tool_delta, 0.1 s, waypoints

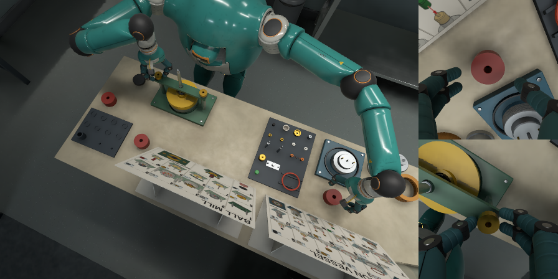R -195 772 544, 1 100 1, -99 1 -15, 29, tips 0 -24 145, 12 23 146, -12 23 147. L 466 852 101, 0 100 0, -51 0 86, 73, tips 0 45 145, 12 -45 146, -12 -45 146. Base. Camera 917, 0 94 34, 100 0 0

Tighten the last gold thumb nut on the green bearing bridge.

R499500500500500501494t500505500i500495500m500495500 L500500500500500500499t500500500i500500500m500500500 B500500500
